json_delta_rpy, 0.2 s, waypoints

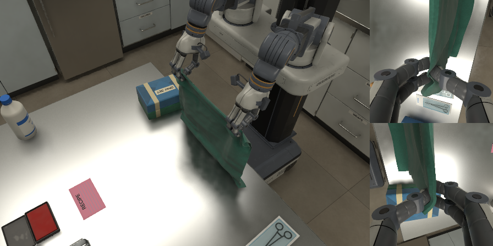R 546 107 1140, 30 0 -95, 95 0 30, 0, tips 0 -7 143, 12 6 145, -12 6 145. L 545 377 1142, 30 -1 -95, -95 0 -30, 0, tips 0 7 143, 12 -6 145, -12 -7 145. Camera 963 734 1810, -36 -53 -77, -82 57 0

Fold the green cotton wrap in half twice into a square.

{"right": {"position": {"x": 21.0, "y": -1.9, "z": -17.2}, "rotation": {"roll": 0.4, "pitch": -1.0, "yaw": 0.0}, "thumb": {"thumb_x": 0.0, "thumb_y": 7.6, "thumb_z": -3.4}, "index": {"index_x": 0.0, "index_y": -6.9, "index_z": -3.0}, "middle": {"middle_x": 0.0, "middle_y": -6.2, "middle_z": -2.6}}, "left": {"position": {"x": 21.8, "y": 1.1, "z": -16.4}, "rotation": {"roll": 0.5, "pitch": -0.9, "yaw": 0.0}, "thumb": {"thumb_x": 0.0, "thumb_y": -7.8, "thumb_z": -3.6}, "index": {"index_x": 0.0, "index_y": 6.9, "index_z": -3.0}, "middle": {"middle_x": 0.0, "middle_y": 6.6, "middle_z": -2.7}}}
